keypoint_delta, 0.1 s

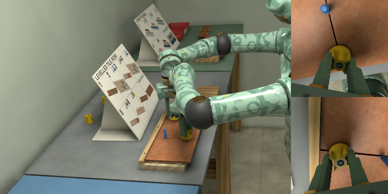R 35 735 1608, -1 100 1, 100 1 8, 26. L 72 735 1438, 0 100 0, 65 0 76, 24. Base. Camera 799, -4 38 92, 99 10 0

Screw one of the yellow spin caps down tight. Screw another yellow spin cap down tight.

R499501498516500516489499481 L500501498503499482496499523 B500500500
